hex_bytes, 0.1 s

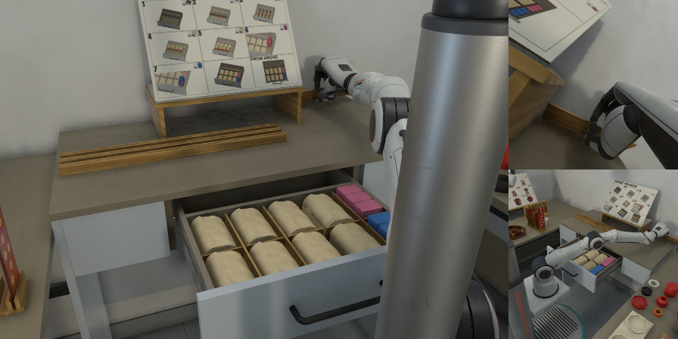R 204 394 1382, -24 67 70, -13 -74 66, 0, tips 24 56 155, 27 75 157, 10 64 89, -15 61 80, -31 60 72. Base. Camera 583, -1 44 90, 100 1 0

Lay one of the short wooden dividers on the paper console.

7F97F1815800800800FFF800800800800800800800800800800800800800800800800800800
